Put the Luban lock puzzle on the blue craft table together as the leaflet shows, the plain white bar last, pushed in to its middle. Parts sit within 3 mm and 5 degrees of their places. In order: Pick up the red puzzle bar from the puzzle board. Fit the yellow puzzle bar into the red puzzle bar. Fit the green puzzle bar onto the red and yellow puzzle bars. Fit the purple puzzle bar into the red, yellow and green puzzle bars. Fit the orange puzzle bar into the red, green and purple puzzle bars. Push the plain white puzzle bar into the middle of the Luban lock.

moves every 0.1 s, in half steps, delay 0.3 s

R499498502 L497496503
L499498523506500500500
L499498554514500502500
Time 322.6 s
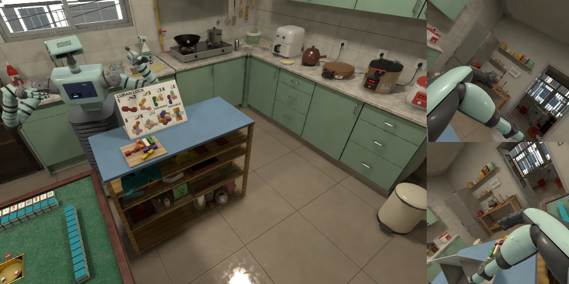C538 R261648555586514549550494414081t513490603i518589604m503589605e173707564 L394620592506500400401514494081t513510603i518411604m503411605e394691649

L500502587524502502500
L502508609533502504500
L501518616539502504500
L502526615541504504500e474478617
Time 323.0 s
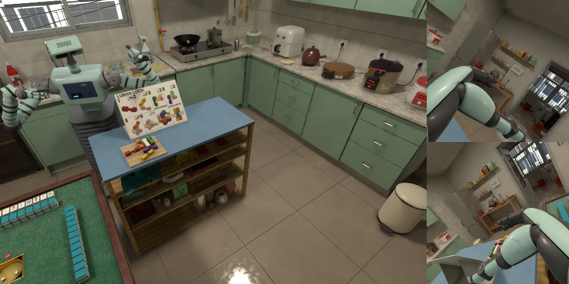C538 R261648555586514549551494414081t513490603i518589604m503589605e173707563 L394621602505510401401513496081t513510603i518411604m503411605e395688657

L505532612543504505500e456488638
L506538610544502504500e436486643
L507546606547502503500e425488631
L508552599549504505500e416488617
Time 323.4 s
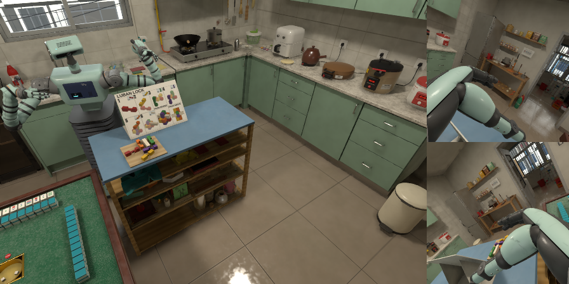C538 R261648555586514549551494414081t513490603i518589604m503589605e173707564 L395627624502535406401511501081t513510603i518411604m503410605e392685675

Re500500500 L507558590547504506500e413488602
L507562585549502505500e416486583
L510566574551502504500e430486561
Re500498494 L510568566553504506500e441484544
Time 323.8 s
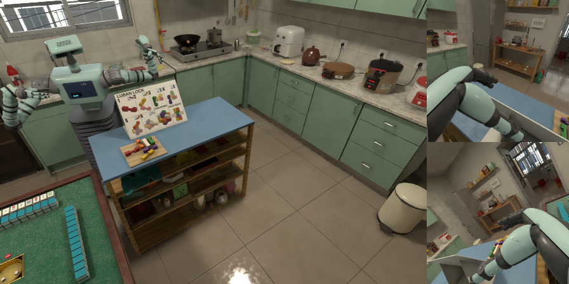C538 R261647555586514549551494414081t513490603i518589604m503589605e173707564 L398641650498568427400505508081t513510603i518411604m503410605e371682709

L509574557554504507500e448484537
L508574546557502507500
L507576535559502505500
R497498503 L506578524559504505500
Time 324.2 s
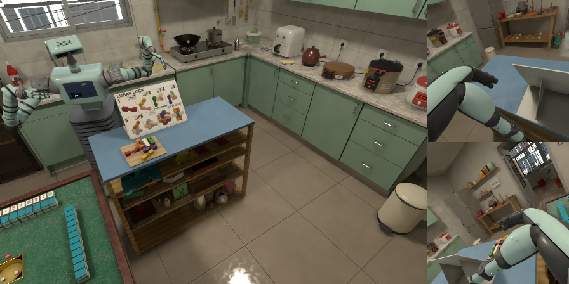C538 R261648555586514549550494414081t513490603i518589604m503589605e173707564 L400658665493591459401498511081t513510603i518411604m503410605e358680720

L505568512554504504500e502490501
L503556503546504505500
L501536498530502502500
L499512502513500500500
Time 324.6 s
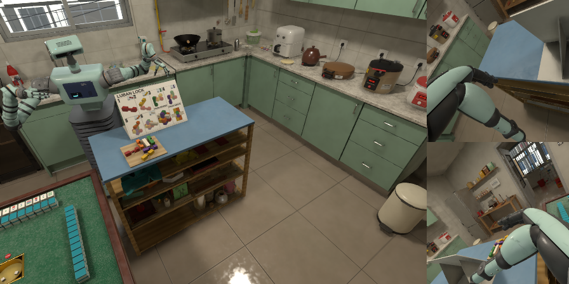C538 R260648555586514549550494414081t513490603i518589604m503589605e173707564 L401675672489599502401489510081t513510603i518411604m503410605e354677722

hold
hold
hold
hold
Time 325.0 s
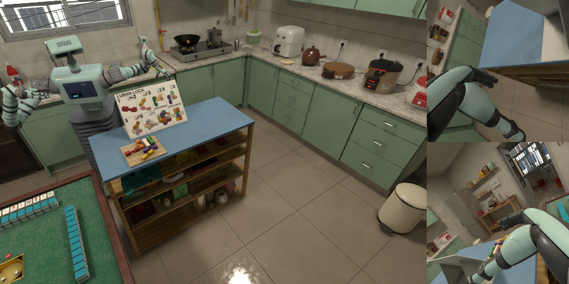C538 R261648555586514549550494414081t513490603i518589604m503589605e173707564 L402680673488598516401486510081t513510603i518411604m503410605e355675722

hold
L497494500
hold
hold
hold
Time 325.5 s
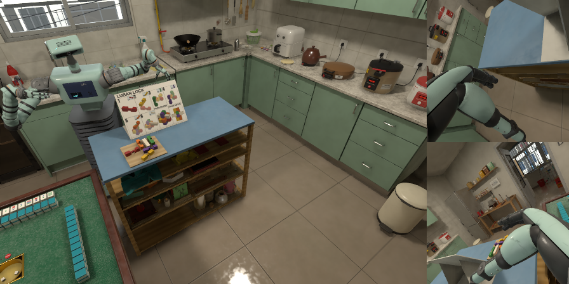C538 R261648555586514549550494414081t513490603i518589604m503589605e173707564 L402680672488598515401486510081t513510603i518411604m503410605e355675722

B499501500
B498504500
B497508499
B495512499
B492516499
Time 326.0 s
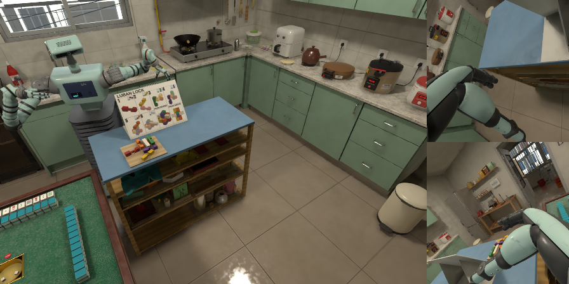C538 R261648555586514549550494414081t513490603i518589604m503589605e174707565 L402680673488598516401486510081t513510603i518411604m503410605e355675723

L503500505 B490519498
B489523497
B488527497
B486531498
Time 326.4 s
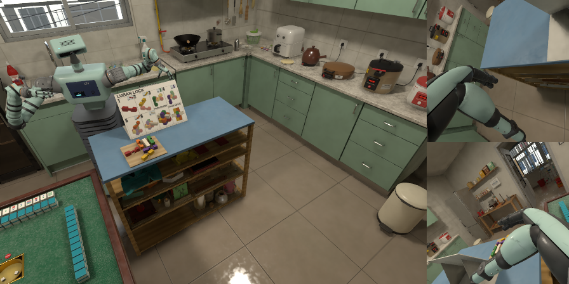C538 R266648560586514549550494414081t513490603i518589604m503589605e179707570 L408680677488598516401486510081t513510603i518411604m503410605e361675727

B484535497
B482538496
B481541496
B480544496
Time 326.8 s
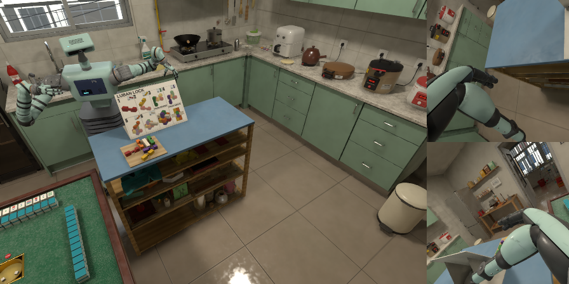C538 R275648568586514548549494413081t513490603i518589604m503589605e187707577 L417680684488598516402486511081t513510603i518411604m503410605e370675733

B478546496
B476549496
B476552496
B475555495
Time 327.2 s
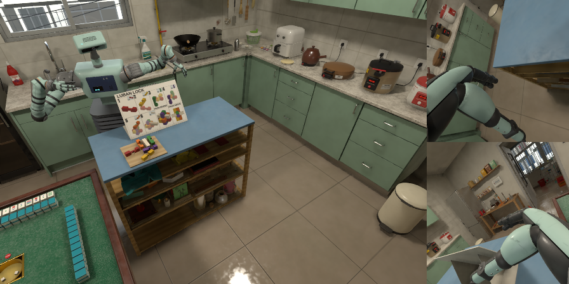C538 R292648583587514547548494413081t513490603i518589604m503589605e205707594 L436680696488598516402486512081t513510603i518411604m503410605e391675747

B473557495
B472559494
B472561494
B471563494
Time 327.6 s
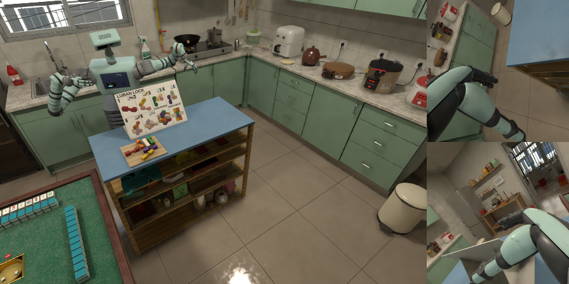C538 R312648599588514546547494412081t513490603i518589604m503589605e225707611 L457680710488598516402486514081t513510603i518411604m503410605e413675762

B470564494
B470565494
B470566495
B469567494
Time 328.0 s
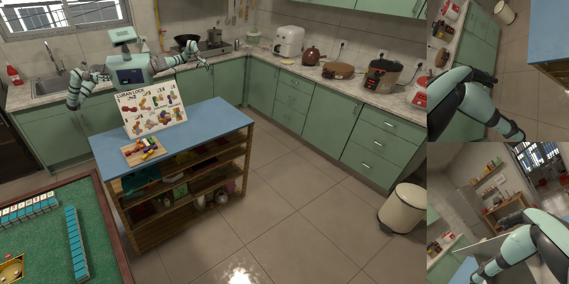C538 R334648617589514544545494411081t513490603i518589604m503589605e248707631 L482680726489598516402486515081t513510603i518411604m503410605e438675779

B468568494
B468567494
B469568494
B469568494
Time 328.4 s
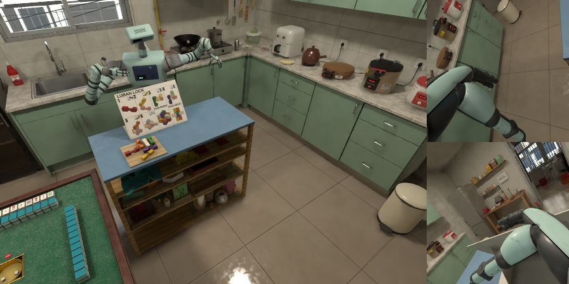C538 R359648636589514543544494410081t513490603i518589604m503589605e273707652 L509680742489598516402486517081t513510603i518411604m503410605e466675796

B469566494
B469566494
B470566494
B471564494
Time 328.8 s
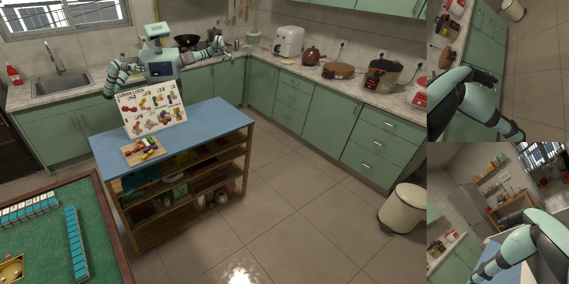C538 R385648655590514541542494409081t513490603i518589604m503589605e298707672 L536680759489598517403486519081t513510603i518411604m503410605e494675813

B471563494
B471561494
B472560495
B473558495
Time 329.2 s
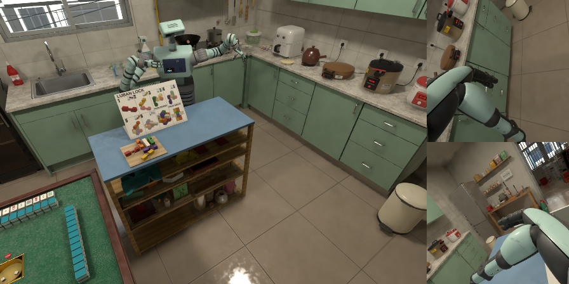C538 R409648673591514539540494409081t513490603i518589604m503589605e323707691 L562680773489598517403486521081t513510603i518411604m503410605e521675828

B474555495
B475553495
B477550495
B478548496
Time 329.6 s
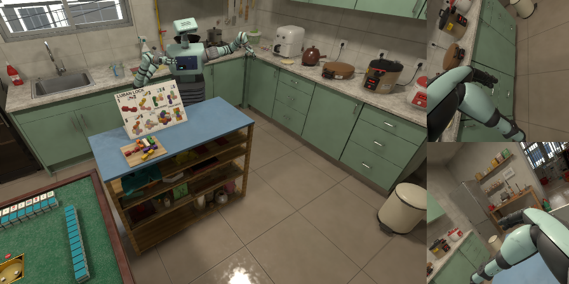C538 R431648689592514538539494408081t513490603i518589604m503589605e346707708 L586680786490598517404486522081t513510603i518411604m503410605e546675842

B479545496
B480542496
B482538496
B484535497
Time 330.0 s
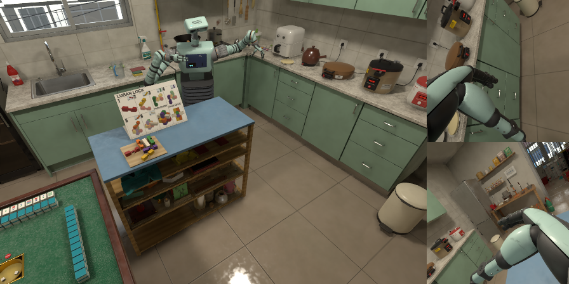C538 R450648701592514536538494408081t513490603i518589604m503589605e365707722 L606680797490598517404486524081t513510603i518411604m503410605e567675853

B486532497
B487528497
B488524498
B490521499
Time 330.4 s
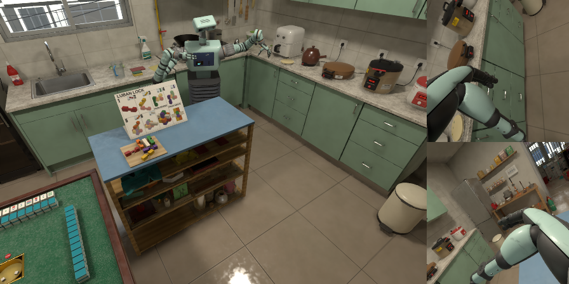C538 R464647710592514536537494407081t513490603i518589604m503589605e379707732 L621680804490598517404486525081t513510603i518411604m503410605e582675861

B492517499
B494513499
B496509499
B498505499
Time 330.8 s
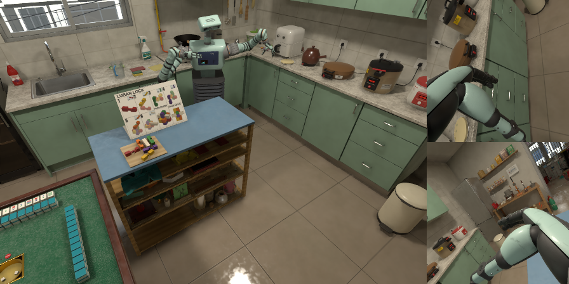C538 R472647716593514535536494407081t513490603i518589604m503589605e387707738 L630680809490598517404486525081t513510603i518411604m503410605e591675865

hold
hold
hold
hold
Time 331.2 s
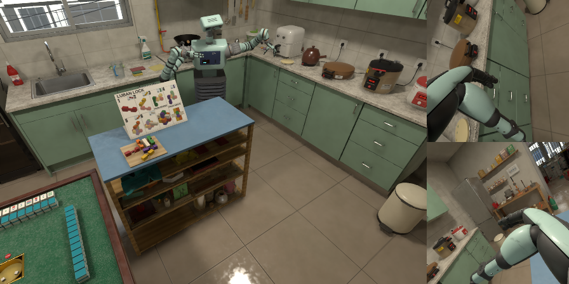C538 R475648717593514535536494407081t513490603i518589604m503589605e390707740 L633680810490598517404486525081t513510603i518411604m503410605e594675867

hold
hold
B500503498
B501506496
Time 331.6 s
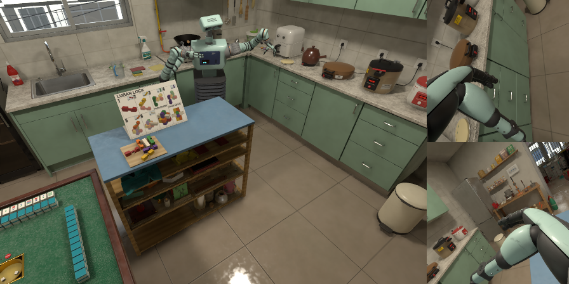C538 R474648717593514535536494407081t513490603i518589604m503589605e390707739 L632680810490598517404486525081t513510603i518411604m503410605e594675866

B502509494
B502512492
B503516489
B504520487
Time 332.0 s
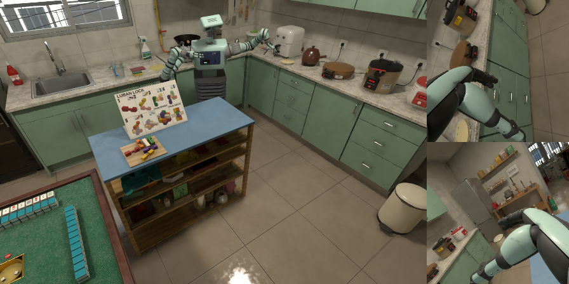C538 R475648717593514534535494407081t513490603i518589604m503589605e391707740 L634680808491598517405486526081t513510603i518411604m503410605e597675865

B504523485
B504526483
B505529481
B506532478
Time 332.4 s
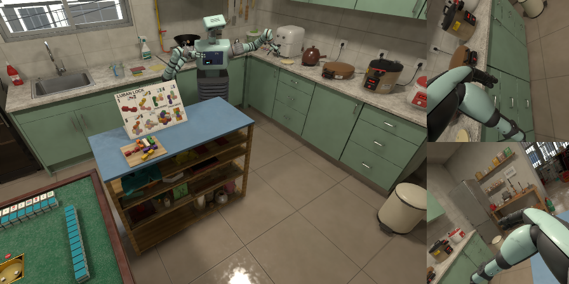C538 R480648716594514530531494405081t513490603i518589604m503589605e397707743 L643680802491598518406486530081t513510603i518411604m503410605e607675860

B507535476
B508538475
B508541473
B509544470
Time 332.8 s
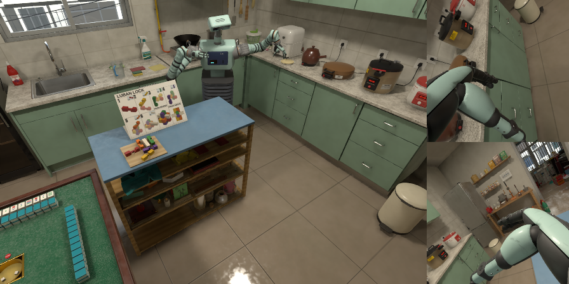C538 R488648716596514524525494403081t513490603i518589604m503589605e407707748 L656680790493598518408486536081t513510603i518411604m503410605e624675851

B509547468
B510549467
B510551466
B511554464
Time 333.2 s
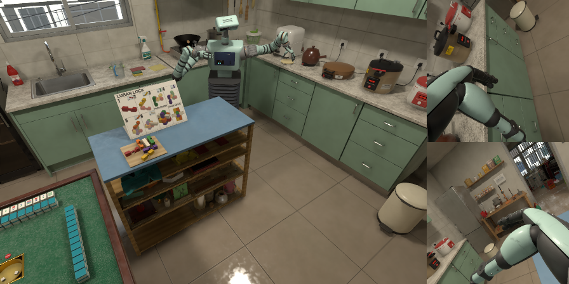C538 R499648714598514515516494402081t513490603i518589604m503589605e421707753 L672680773494598519411486544081t513510603i518411604m503410605e647675836

B512556462
B512558461
B512561459
B513562458
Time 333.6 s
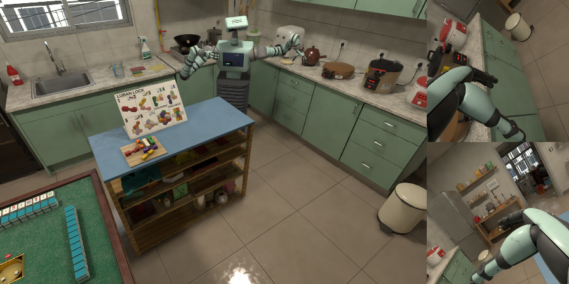C538 R510648711599514506507494400081t513490603i518589604m503589605e434707757 L688680753496598519416486553081t513510603i518411604m503410605e666675821

B514564457
B514565456
B514567455
B514569454
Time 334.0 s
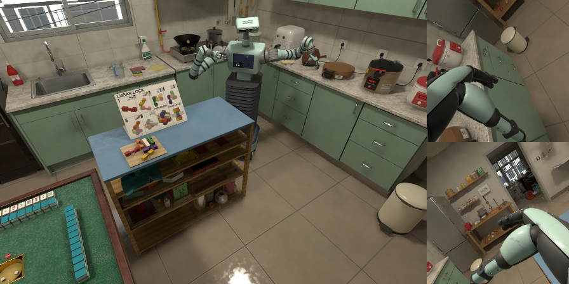C538 R526647704599514492492494400081t513490603i518589604m503589605e460707761 L709680720499598520424486564081t513510603i518411604m503410605e699675788

B515570453
B515571453
B515572452
B516572451
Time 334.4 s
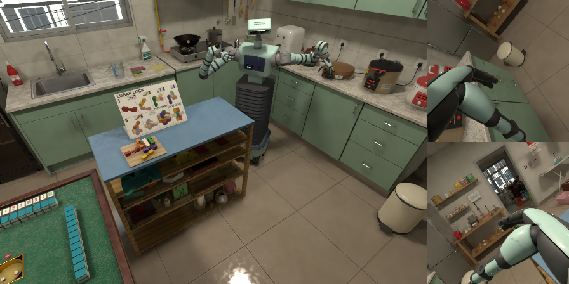C538 R541647696596514478478494403081t513490603i518589604m503589605e483707761 L724680686501598520434486574081t513510603i518411604m503410605e724675754

B516573450
B516573451
B516574451
B516574450
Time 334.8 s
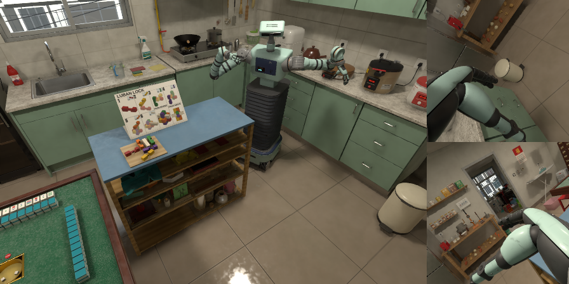C538 R555648684592514464464494407081t513490603i518589604m503589605e508707758 L735680647504598519446486583081t513510603i518411604m503410605e744675714

B516574450
B516573451
B516573451
B516573451
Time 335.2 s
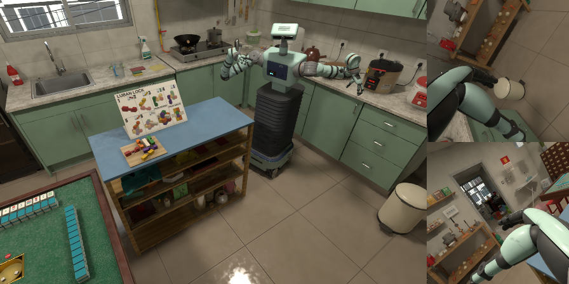C538 R567647672586514452452494413081t513490603i518589604m503589605e526707752 L740680611507598518458486590081t513510603i518411604m503410605e756675682

B515572451
B515571452
B515571452
B515569453
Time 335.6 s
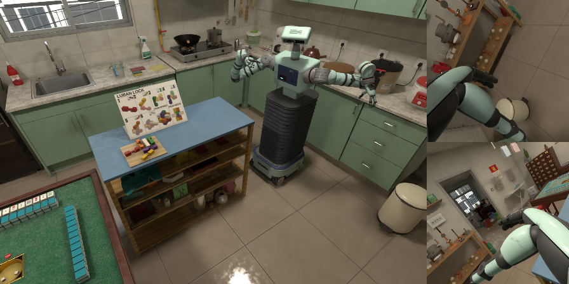C538 R577648657578514439439494421081t513490603i518589604m503589605e549707742 L739680570510598517472486595081t513510603i518411604m503410605e766675638

B515568454
B514567455
B514565457
B513564457
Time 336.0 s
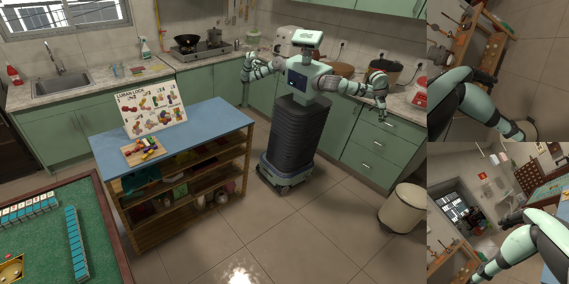C538 R585647641568514428428494431081t513490603i518589604m503589605e570707730 L732680532512598516486486598081t513510603i518411604m503410605e769675595

B513562458
B513560460
B512558461
B511556462
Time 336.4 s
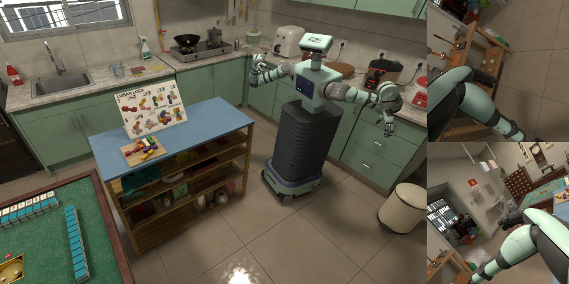C538 R591648623557514419419494442081t513490603i518589604m503589605e591707711 L720680493514598514501486599081t513510603i518411604m503410605e765675545

B511554464
B510551466
B510548467
B509546469
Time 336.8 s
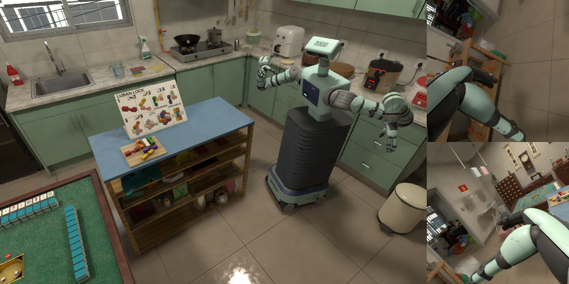C538 R593648609547514413413494452081t513490603i518589604m503589605e604707696 L706680465516598512512486598081t513510603i518411604m503410605e757675511

B509544471
B508541473
B507537475
B507534477
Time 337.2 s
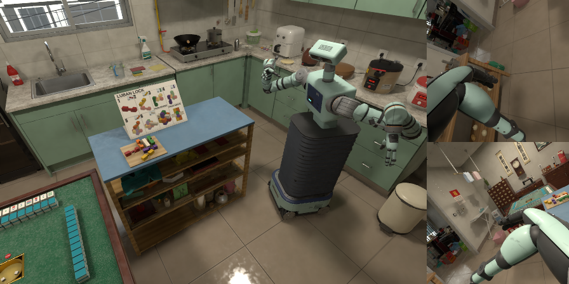C538 R593648598538514409408494461081t513490603i518589604m503589605e613707683 L692680443517598510522486597081t513510603i518411604m503410605e748675484

B506532479
B505529481
B505525483
B504522485
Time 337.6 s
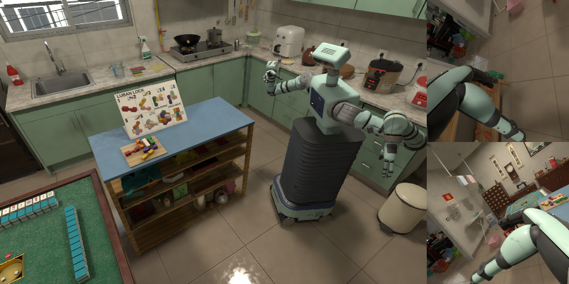C538 R593648589532514406406494467081t513490603i518589604m503589605e619707673 L681680428518598509529486595081t513510603i518411604m503410605e739675464

B503519487
B503515489
B503512492
B502509494
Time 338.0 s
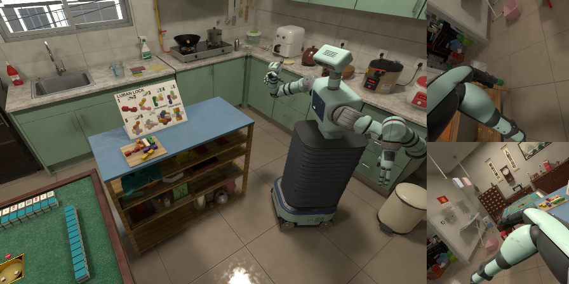C538 R593648583527514405404494472081t513490603i518589604m503589605e623707666 L673680418518598508533486593081t513510603i518411604m503410605e732675452

B501506496
hold
hold
hold
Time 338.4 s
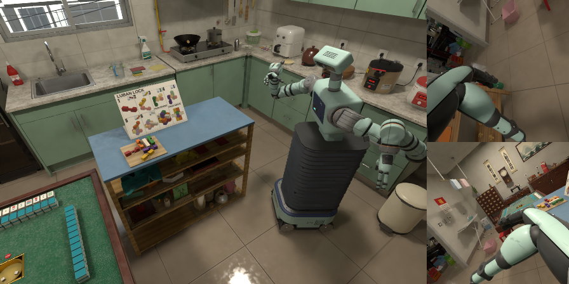C538 R592648581525514404404494474081t513490603i518589604m503589605e624707663 L669680414518598508535486593081t513510603i518411604m503410605e729675447

hold
hold
hold
hold
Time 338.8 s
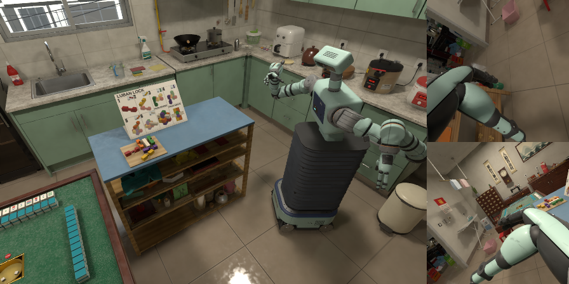C538 R593648581525514404404494474081t513490603i518589604m503589605e624707663 L669680414518598508535486593081t513510603i518411604m503410605e729675446

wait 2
B501501499
B502504498
B505508495
B508512492
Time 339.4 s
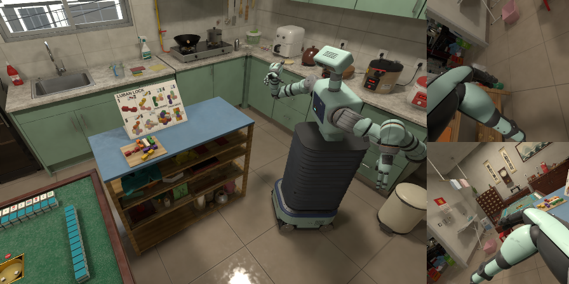C538 R592648581525514404404494474081t513490603i518589604m503589605e624707663 L669680414518598508535486593081t513510603i518411604m503410605e729675446

B510515490
B512519488
B515524485
B518527482
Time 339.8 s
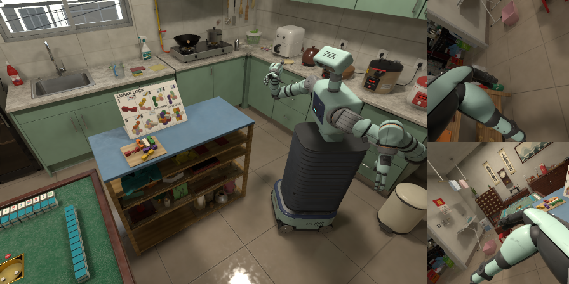C538 R591647580524514404403494475081t513490603i518589604m503589605e623707660 L665680412518598507536486592081t513510603i518411604m503410605e725675443

B520530480
B522534478
B525538476
B527541474
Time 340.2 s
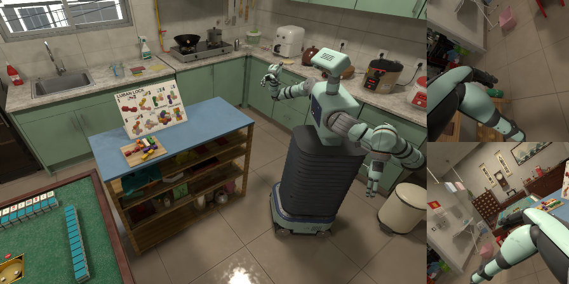C538 R585647573519514403402494480081t513490603i518589604m503589605e621707651 L650680401518598507541486590081t513510603i518411604m503410605e709675427

B529543471
B531546470
B533549468
B535551466
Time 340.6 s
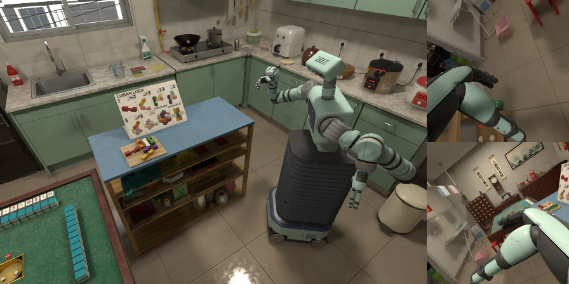C538 R574648564511514402401494488081t513490603i518589604m503589605e616707639 L626680388519598505548486587081t513510603i518411604m503410605e687675409

B536553465
B537555464
B538556463
B540558462
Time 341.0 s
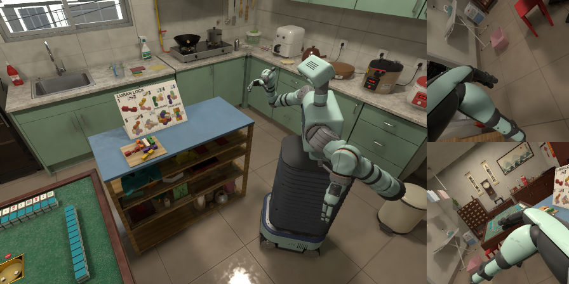C538 R560648554501514401400494498081t513490603i518589604m503589605e609707624 L594680373519598503556486581081t513510603i518411604m503410605e656675387

B541560461
B541560460
B541560460
B542561460
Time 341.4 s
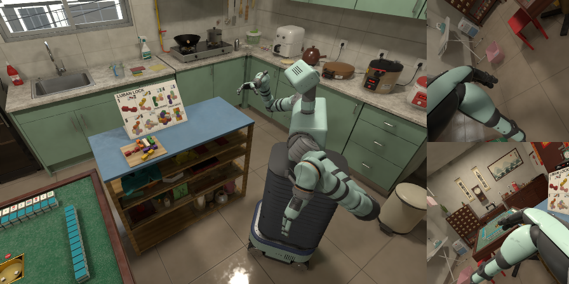C538 R543647544490514402401494509081t513490603i518589604m503589605e599707607 L556680361520598501565486574081t513510603i518411604m503410605e618675367

B542561460
B542561460
B541561460
B541560460
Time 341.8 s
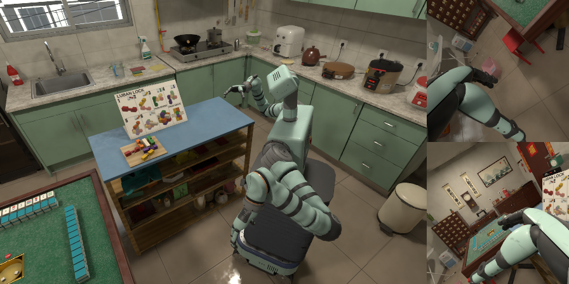C538 R523648535478514404403494522081t513490603i518589604m503589605e587707592 L513680352520598499574486566081t513510603i518411604m503410605e576675351

B540559461
B539558462
B539557463
B538555464
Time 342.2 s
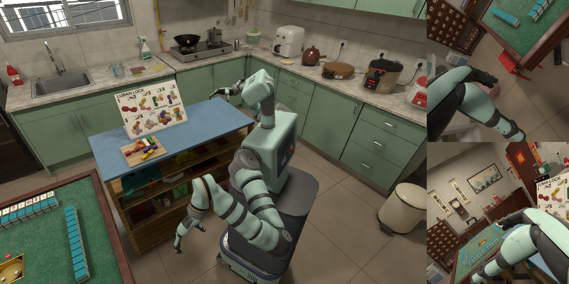C538 R502648529466514407406494533081t513490603i518589604m503589605e572707577 L469680349519598496582486556081t513510603i518411604m503410605e532675340

B536554465
B534551466
B533549468
B532547470
